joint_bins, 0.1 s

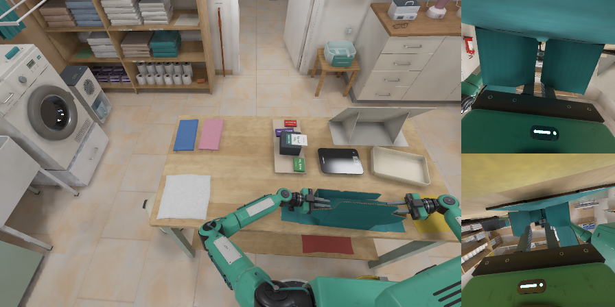R joints 15 54 -21 85 130 -81 87, 519 -340 932, 1 96 -29, -100 1 0, 27. L joints 45 35 -73 97 140 -35 86, 514 -44 954, -5 -99 -13, 100 -6 6, 14. Torso joints 706. Base. Camera 53 326 1988, 58 8 -81, 7 -100 -5

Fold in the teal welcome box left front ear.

139 123 124 117 124 122 128 62 128 128 128 128 128 128 128 38 128 128 128 128
